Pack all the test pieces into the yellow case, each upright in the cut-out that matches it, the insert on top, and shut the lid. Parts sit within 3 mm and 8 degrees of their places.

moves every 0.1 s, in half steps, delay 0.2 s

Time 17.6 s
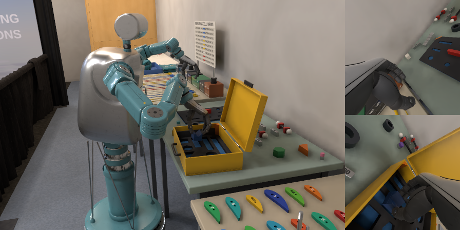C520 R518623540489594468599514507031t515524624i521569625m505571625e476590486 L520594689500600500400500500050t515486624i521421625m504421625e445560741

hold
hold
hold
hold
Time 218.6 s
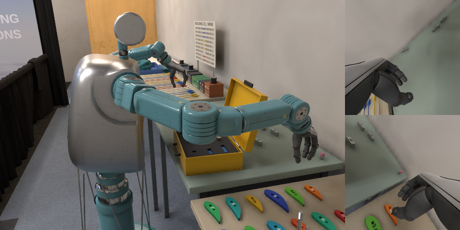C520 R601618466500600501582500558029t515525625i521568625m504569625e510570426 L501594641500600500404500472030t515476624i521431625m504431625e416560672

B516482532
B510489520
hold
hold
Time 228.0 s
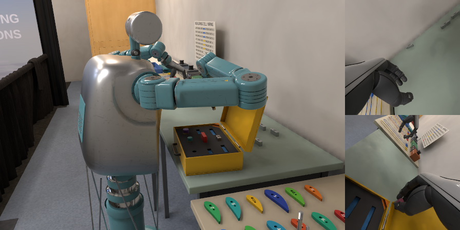C520 R536597549517598497514500599006t515538624i521559625m504558625e552559460 L502594641500600500407500464030t515476624i521431625m504431625e413560663

B494514442
R501500502 B493515435
B493516430
B493517427
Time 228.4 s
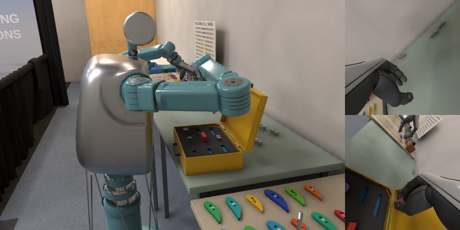C520 R534597536517598494531500595006t515538624i521559625m504558625e536559447 L516594633500600500402500480030t515476624i521431625m504431625e430560668

B493518425
B492518424
B492518425
B493517427
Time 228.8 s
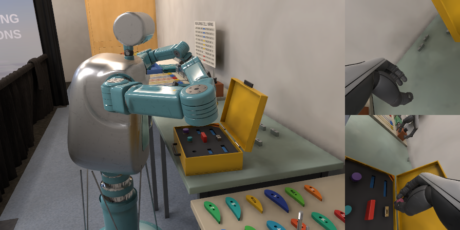C520 R528597519515598491552500586006t515538624i521559625m504558625e510559432 L533594617500600500400500503030t515476624i521431625m504431625e457560672

B493516432
B494514438
B495513445
B495511453
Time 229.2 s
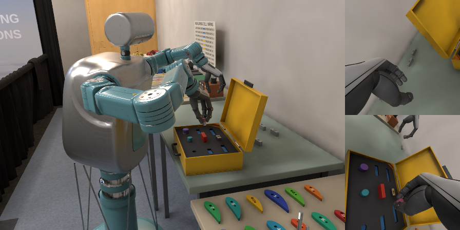C520 R519597505513598488569500572006t515538624i521559625m504558625e482559423 L545594599500600500403500525030t515476624i521431625m504431625e484560669

B496509462
B497506472
B498503483
B499501493
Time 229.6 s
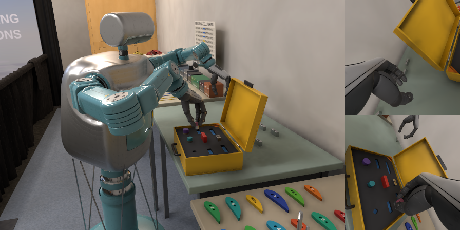C520 R512597497511598486578500562006t515538624i521559625m504558625e462559421 L551594587500600500408500538030t515476624i521431625m504431625e501560663

hold
hold
R500506500
R500514500
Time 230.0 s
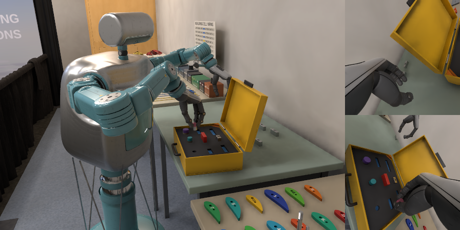C520 R511597495511598486580500560006t515538624i521559625m504558625e458559421 L552594584500600500408500540030t515476624i521431625m504431625e504560662

R500526500
R501536502
R501550502
R500558500
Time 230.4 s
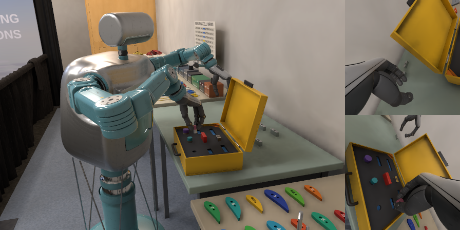C520 R511601495511598486580500560006t515538624i521559625m504558625e458561421 L552594584500600500408500540030t515476624i521431625m504431625e504560662

R500554500499498498500
R500544500
R500530500
R500518500
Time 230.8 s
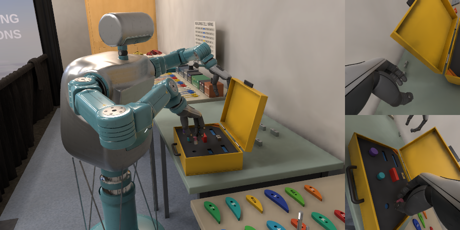C520 R511612495511598486579500561006t515538624i521559625m504558625e457568421 L552594584500600500408500540030t515476624i521431625m504431625e504560662

R500508500
hold
hold
R496510500
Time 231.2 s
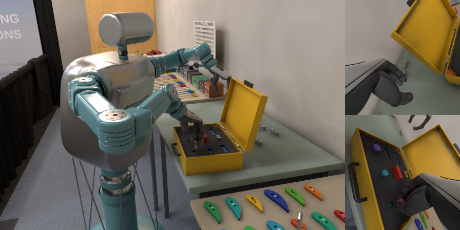C520 R511615495511598486579500561006t515538624i521559625m504558625e457571421 L552594584500600500408500540030t515476624i521431625m504431625e504560662

R493518499499502498500
R494516500
R498510501
R497506503
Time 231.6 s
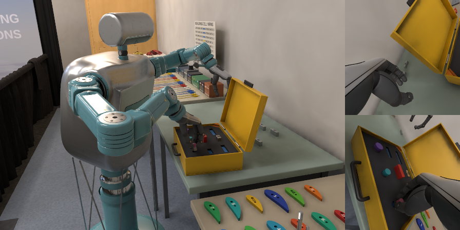C520 R510618495512598485580499560006t515538624i521559625m504558625e456572420 L552594584500600500408500540030t515476624i521431625m504431625e504560662

R496502506
R494502502503500503500
R498502496509500507500
R503502497513500510500
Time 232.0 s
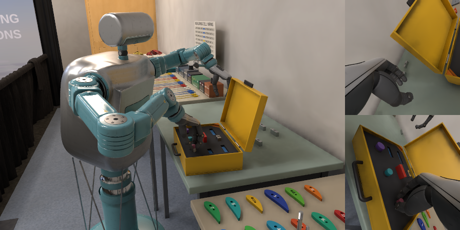C520 R509619496512598485580499560006t515538624i521559625m504558625e456573421 L552594584500600500408500540030t515476624i521431625m504431625e504560662

R508500499513500512500e493492494
R508502499513500512500
R505504496515500509500
R502506495t501509497m500496498
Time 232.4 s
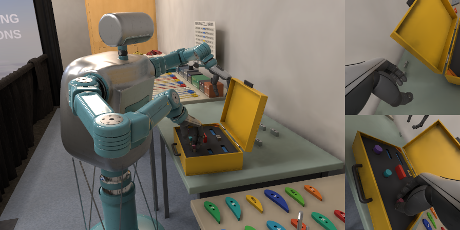C520 R510619496504600494580500560006t515537624i521559625m504558625e454573420 L552594584500600500408500540030t515476624i521431625m504431625e504560662

R500506496t501510497i500494498
R501504497
hold
hold
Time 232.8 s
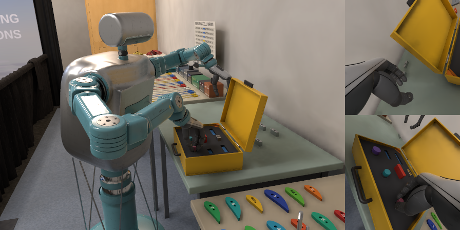C520 R510620495501600499580499560005t515538624i521559625m504557625e452573418 L552594584500600500408500540030t515476624i521431625m504431625e504560662

hold
R500502500t500505499i499497499m500498499 L502502495500502500500t500506500i500493500m500494500
Rt500499500i499500500m500499500 L504506490498504501500t500512500i500488500m500488500
Ri500501500m500501500 L511512485496508502500t500513500i500487500m500487500
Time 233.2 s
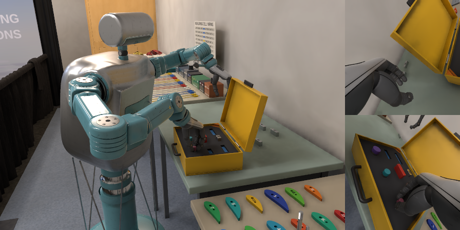C520 R510620495502600499580499560005t515538624i522559625m504557625e452573418 L552594584500600500409500540030t515476624i521431625m504431625e504560662

Rt500499500i501502500m500502500 L517518482493512503500
Rt500498500i501502500m500503500 L524522484491518504500
R500498500t500497500i500503500m500503500 L531528487490522506500
R500492500 L549534487487524510500
